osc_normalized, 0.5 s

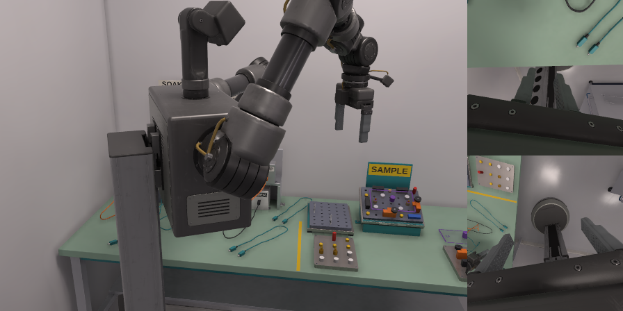R 455 -28 559, 0 0 -100, 0 -100 0, 110. L 186 443 182, -22 -23 -95, 72 -69 0, 30. Base. Camera -158 -1003 883, 27 90 -33, 96 -29 0

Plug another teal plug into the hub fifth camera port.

[0.000, -0.002, 0.000, 0.000, 0.000, 0.000, -1.00, 0.419, -0.268, -0.500, -0.072, 0.086, -0.384, 0.45, 0.000, 0.000, 0.000]
